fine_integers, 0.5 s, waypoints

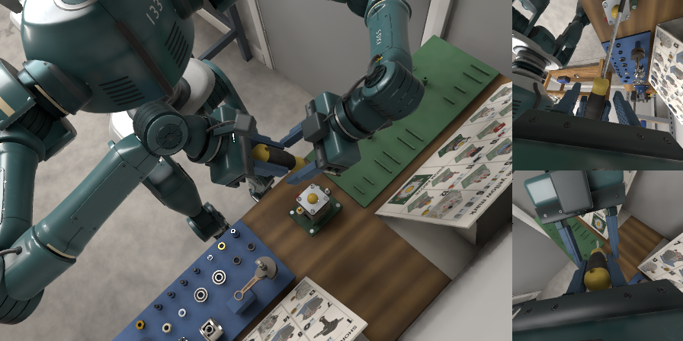R 413 40 276, 36 52 -77, 82 -58 0, 33. L 424 58 260, -42 -60 -68, 82 -57 0, 60. Base. Camera 692 -94 888, -42 14 -89, 66 72 -20
41273,3954,27589,-23954,-12387,-8514,3267,42441,5841,25992,22931,11945,-10033,5977,0,0,0

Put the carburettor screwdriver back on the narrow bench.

41272,3957,27616,-23884,-12481,-8488,3,42313,5707,25827,22913,11957,-10040,5977,-8,7,0
